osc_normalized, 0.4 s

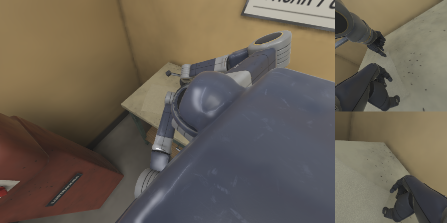R 305 -611 906, 0 0 -100, 38 -93 0, 26, tips 15 18 125, 15 75 125, 7 43 75, -10 40 66, -21 39 59. L 238 -429 912, 0 0 -100, -39 92 0, 26, tips 15 -18 124, 15 -75 125, 6 -43 74, -10 -40 66, -21 -39 60. Camera 71 -64 1463, 31 -47 -83, -84 -55 0

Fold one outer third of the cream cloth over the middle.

[0.000, 0.000, 0.000, 0.000, 0.000, 0.000, 0.46, 0.000, 0.000, 0.000, 0.000, 0.000, 0.000, 0.000, 0.000, 0.000, 0.000, 0.000, 0.000, 0.000, 0.000, 0.000, -0.032, -0.019, -0.027, 0.003, -0.004, -0.009, 0.45, 0.000, 0.000, 0.000, 0.000, 0.000, 0.000, 0.000, 0.000, 0.000, 0.000, 0.000, 0.000, 0.000, 0.000, 0.000]
